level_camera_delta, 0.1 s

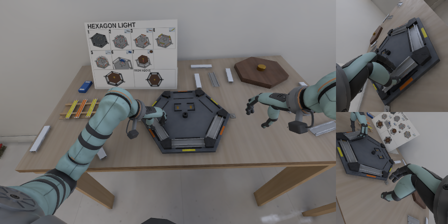R 243 369 293, -3 100 5, -42 -6 90, 41, tips 12 12 105, 18 66 106, 4 66 105. L -65 465 350, 0 100 9, -85 4 -52, 20, tips 13 -23 104, 18 -55 105, 4 -56 105. Base. Head 23 41. Camera 503, -4 75 66, 100 5 0

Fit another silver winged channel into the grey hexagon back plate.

R500500500500500500501t500500500i500500500m500500500 L501501498500500500485t501495499i500503499m500502499
